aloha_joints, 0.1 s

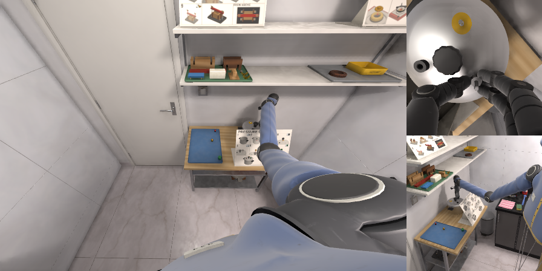R joints 37 32 30 54 24 -100 11, 737 -922 170, 2 0 -100, 22 -97 0, 10, tips 0 -17 176, 15 15 178, -15 16 178. Torso joints 931. Base. Head -26 44. Camera 131 -46 950, 64 -31 -70, -44 -90 0
[0.642, 0.555, 0.527, 0.937, 0.411, -1.753, 0.197, 0.07, 0.000, -0.017, 0.176, 0.015, 0.015, 0.178, -0.015, 0.016, 0.178, 0.931, 0.000, 0.000, 0.000, -0.452, 0.769]

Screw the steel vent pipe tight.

[0.644, 0.557, 0.517, 0.935, 0.445, -1.755, 0.240, 0.07, 0.000, -0.018, 0.176, 0.015, 0.016, 0.178, -0.015, 0.017, 0.178, 0.931, 0.000, 0.000, 0.000, -0.450, 0.769]
